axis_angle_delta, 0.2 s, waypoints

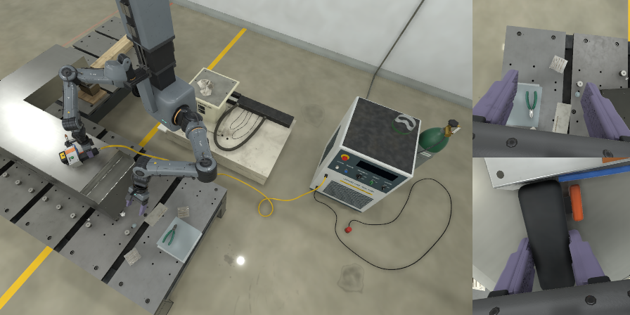R 460 -320 472, 10 -3 -99, -32 -95 0, 42. L 529 301 670, 55 6 -84, 12 -99 0, 76. Base. Camera 612 935 1944, -44 -29 -85, -63 78 6

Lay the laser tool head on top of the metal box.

right position: 1.0 -0.3 -0.6; rotation: -0.40 -0.85 0.35 1.1; gripper: 3.2
left position: 0.1 -0.1 0.0; rotation: -0.74 -0.64 -0.20 0.1
